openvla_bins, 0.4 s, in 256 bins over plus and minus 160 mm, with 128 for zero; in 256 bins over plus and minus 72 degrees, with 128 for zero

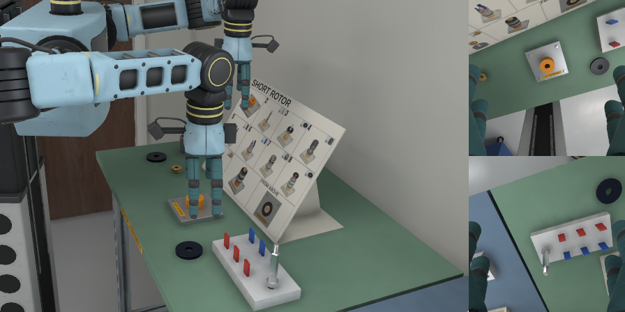R -56 59 904, -6 90 44, -13 -44 89, 112, tips 19 -66 131, 19 66 131, -19 66 131, -19 -66 131. L 0 -140 1176, -5 90 42, 8 43 -90, 112, tips 19 66 131, 19 -66 131, -19 -66 131, -19 66 131. Base. Camera 677, 5 -91 -42

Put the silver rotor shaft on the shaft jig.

145 138 129 140 90 105 255 128 128 128 128 128 128 128 128 128 128 128 128 128 128 128 128 128 128 255 128 128 128 128 128 128 128 128 128 128 128 128 128 128 128
